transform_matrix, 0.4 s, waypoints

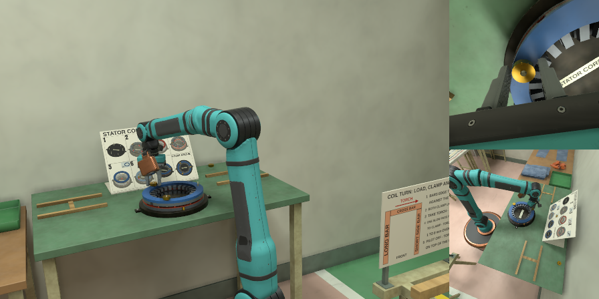R 677 81 77, 0 0 -100, -60 -80 0, 39. Base. Camera -961 764 641, 82 -52 -24, -55 -84 -5
matrix: 0.797 -0.604 0.004 0.677 -0.604 -0.797 -0.001 0.081 0.004 -0.002 -1.000 0.077; gripper: 0.039
base: 0.000 0.000 0.000

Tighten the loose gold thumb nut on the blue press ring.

matrix: 0.999 -0.042 -0.003 0.678 -0.042 -0.999 -0.001 0.082 -0.003 0.002 -1.000 0.077; gripper: 0.000
